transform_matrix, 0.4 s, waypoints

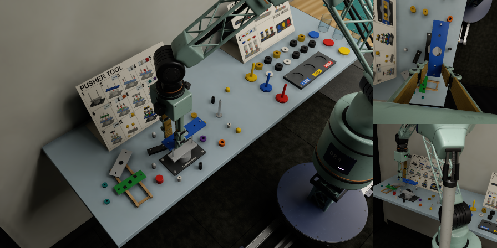R 705 -409 185, 0 1 -100, 0 100 1, 47. Base. Camera 1187 209 1197, -42 -48 -77, -75 66 0
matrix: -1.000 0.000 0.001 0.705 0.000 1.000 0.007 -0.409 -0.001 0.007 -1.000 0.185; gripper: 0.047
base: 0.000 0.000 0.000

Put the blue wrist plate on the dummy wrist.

matrix: -1.000 -0.007 0.000 0.703 -0.007 1.000 -0.005 -0.418 0.000 -0.005 -1.000 0.176; gripper: 0.038
